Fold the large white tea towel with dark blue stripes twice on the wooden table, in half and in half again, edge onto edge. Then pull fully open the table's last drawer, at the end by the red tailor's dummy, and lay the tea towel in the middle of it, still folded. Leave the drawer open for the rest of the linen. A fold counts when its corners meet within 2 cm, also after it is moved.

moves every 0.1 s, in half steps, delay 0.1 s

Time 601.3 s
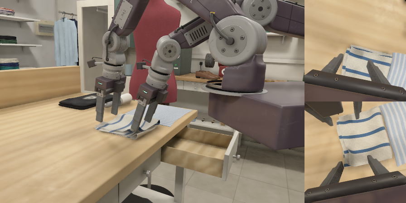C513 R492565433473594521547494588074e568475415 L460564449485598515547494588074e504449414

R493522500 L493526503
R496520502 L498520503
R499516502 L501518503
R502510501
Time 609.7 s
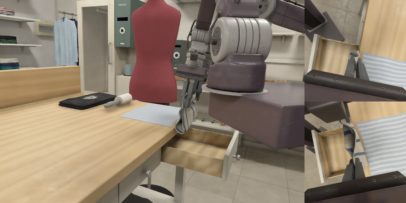C513 R547556490479595477412492547004e597463460 L532556460483598486413491548007e546440426

R503578499 L500578500502504501500
R502578501503500502500 L500578500
R503576499 L503578499502504501500
R508570498500500500500 L508570498501502498500
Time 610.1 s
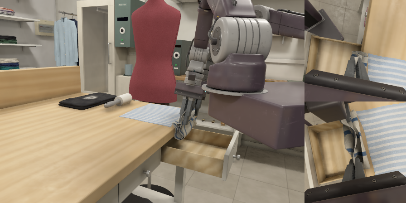C513 R547573490479595477412491547004e595472463 L532573460482597486414491551007e545449437

R514564497499500497500 L511564497499500497500
R522556490498500496500 L521556492499500494500
R532548482499498494500 L533550485499500494500
R542542477499498494500 L543542480499500494500
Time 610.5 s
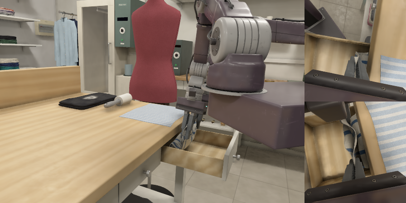C513 R551586489480595476412494547004e594480466 L535587459484598485415494552007e546460444

R548536475497498493500 L547536477497502493500
R544532478497498493500 L542532477497502493500
R538530481 L538532481499500494500
R532530482498500496500 L532532482499500494500
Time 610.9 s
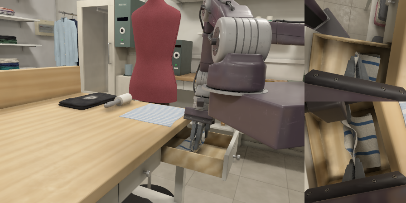C513 R560594484485595474411498546004e595482467 L544595454488598483415498553007e551466447

R527528486499500494500 L526528485499500494500
R518516490 L515516491
R506504494501498498500
hold
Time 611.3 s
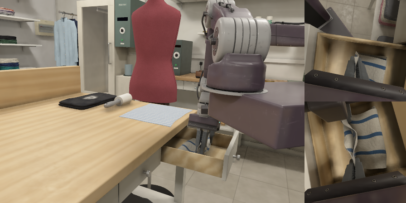C513 R565599482487595473411501546004e596484468 L548600452490598483415501553007e554471448

hold
L501498498500498500500
hold
hold
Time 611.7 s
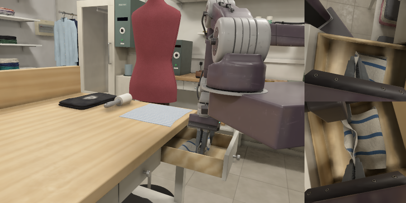C513 R564599482487596473411501546004e596484468 L548600452490598483415501552007e554471448

R498498499
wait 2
R501500498
hold
R504504498 L504504498
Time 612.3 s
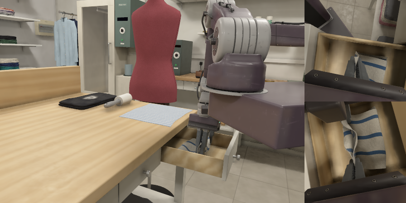C513 R564599482487596473411501546004e596484468 L548599452490598483415501552007e554471448

R508512495 L508514495
R511520493 L511520493
R514522492 L514522492
R510516495 L510516495
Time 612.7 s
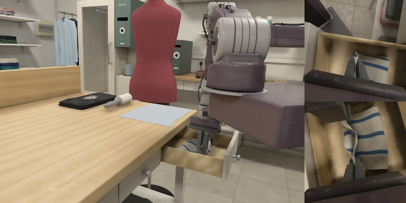C513 R565602481487596473411501546004e596486468 L550602451490598483415501552007e555473449

L505508496
hold
hold
hold
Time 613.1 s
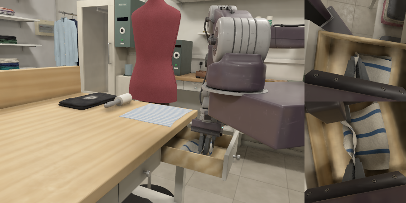C513 R566604481487595473411500546004e596487469 L551604451490598483415501552007e556475450

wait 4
R504500498500500500514 L502500497500500500511
R508500495 L505500496
R510500495500500500523 L506500494500500500529
R508498495 L506500494
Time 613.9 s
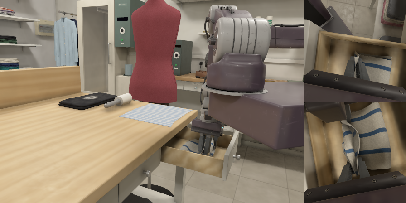C513 R567604481487595473411500546018e597487469 L551604451490598483415500553018e557475450

R505496496500500500519 L506498494501500498519
R506498494 L507498493
R509498494500500500520 L507498493498500499519
R513498494 L510498492
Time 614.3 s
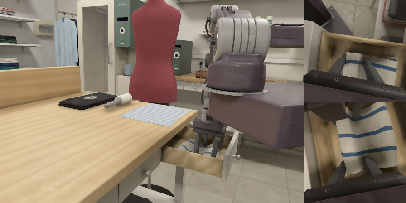C513 R568604480487595473411501546055e597486469 L553604450491598483415501553055e558475449

R510498495 L510500492
R506500494
R502500497
hold
